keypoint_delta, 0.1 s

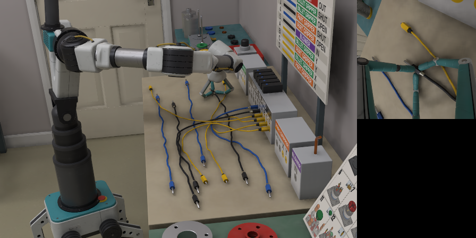R 94 889 1990, -9 85 52, 17 53 -83, 12, tips 0 -11 162, 13 5 165, -12 5 164. Base. Camera 877, -3 45 89, 100 6 0

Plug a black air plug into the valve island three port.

R499504500500505491496493511t500510495i483492491m516492491 B500500500
